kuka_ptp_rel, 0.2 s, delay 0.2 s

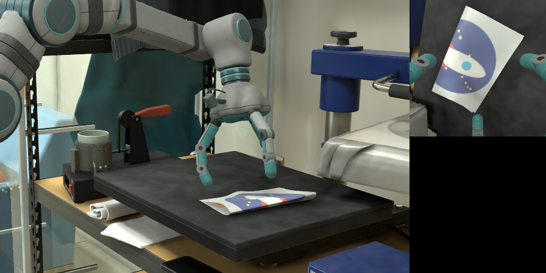R joints -60 21 10 74 -19 84 -61, 441 415 53, 20 -29 -94, -53 77 -35, 150, tips 0 -84 179, 73 43 178, -74 43 179. Camera 533 -871 408, -14 97 -22, 99 14 2

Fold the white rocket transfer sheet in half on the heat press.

PTP_REL {A1 4.68, A2 -0.79, A3 -0.27, A4 -0.09, A5 7.37, A6 -2.11, A7 -6.10}
GRIP(149.1)
